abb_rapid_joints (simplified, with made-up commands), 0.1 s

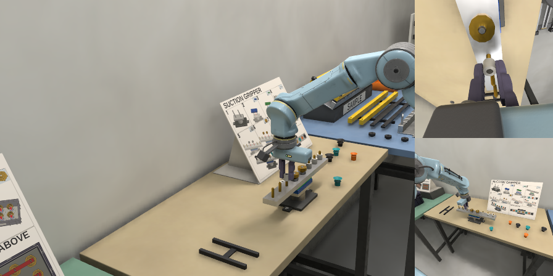R joints -8 38 -3 85 -16 67 76, 629 64 119, 0 0 -100, -100 0 0, 16. Torso joints 498. Base. Camera 28 1241 715, 56 -76 -34, -81 -58 -5
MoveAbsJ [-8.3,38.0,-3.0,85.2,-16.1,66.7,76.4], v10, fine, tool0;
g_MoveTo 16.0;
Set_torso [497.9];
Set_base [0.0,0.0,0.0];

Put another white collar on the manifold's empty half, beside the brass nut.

MoveAbsJ [-8.3,38.4,-3.0,85.6,-15.8,65.7,76.7], v40, fine, tool0;
g_MoveTo 0.2;
